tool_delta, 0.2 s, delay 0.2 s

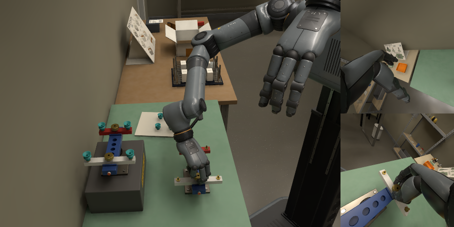R 61 764 720, 1 100 1, 49 1 -87, 19, tips 16 29 123, 25 64 124, 6 65 124, -13 41 58. L 192 287 471, 0 100 0, 65 0 76, 96, tips 17 13 122, 29 -106 123, 6 -107 125, -18 -107 121. Base. Camera 875, -2 58 82, 100 4 0

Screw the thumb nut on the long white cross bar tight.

R501502499498500583485t503515496i499493498m500492497r500501499 L500500500 B500500500
